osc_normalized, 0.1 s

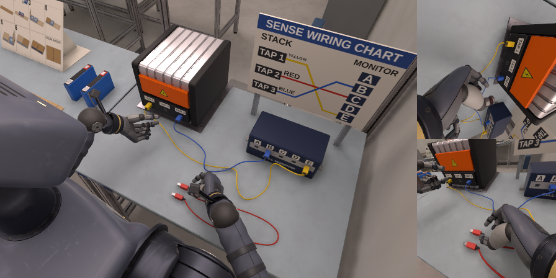R 371 -40 896, -5 68 -73, 100 7 0, 12, tips 15 28 124, 15 67 125, 6 43 74, -10 40 66, -22 39 59. L 487 167 990, 78 -61 -16, -4 -29 96, 14, tips 15 -27 124, 15 -67 125, 6 -44 75, -10 -40 66, -22 -39 59. Base. Camera 35 -267 1692, 53 27 -80, 46 -89 1

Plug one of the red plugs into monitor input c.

[0.000, 0.000, 0.000, 0.000, 0.000, 0.000, 0.74, 0.000, 0.000, 0.000, 0.000, 0.000, 0.000, 0.000, 0.000, 0.000, 0.000, 0.000, 0.000, 0.000, 0.000, 0.000, 0.000, 0.000, 0.000, 0.000, 0.000, 0.000, 0.71, 0.000, 0.000, 0.000, 0.000, 0.000, 0.000, 0.000, 0.000, 0.000, 0.000, 0.000, 0.000, 0.000, 0.000, 0.000, 0.000, 0.000, 0.000]
